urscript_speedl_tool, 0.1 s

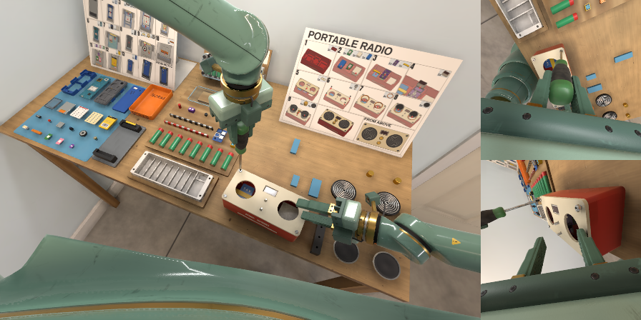R 155 534 188, -81 42 41, 37 91 -20, 49. L 1 400 314, 0 100 0, 85 0 52, 28. Base. Camera 638, 0 85 53, 100 0 0

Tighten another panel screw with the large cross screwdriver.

speedl(in_tool([0.000, 0.000, 0.000, 0.00, 0.00, 0.00]), a=5) # right
rq_move(138) # right
speedl(in_tool([0.004, 0.001, 0.000, -0.02, 0.02, 2.01]), a=5) # left
rq_move(210) # left
set_base([0.000, 0.000, 0.00])
